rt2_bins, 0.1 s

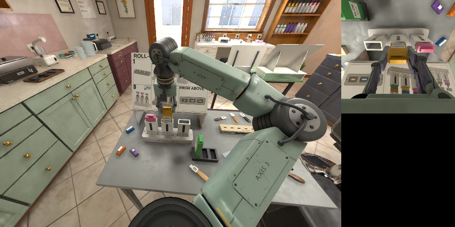R 657 15 213, 14 -2 -99, 9 100 0, 49. Base. Camera 241 0 537, 76 0 -65, 0 -100 0

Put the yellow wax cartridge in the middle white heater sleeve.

0 128 128 118 128 128 128 170 128 128 128
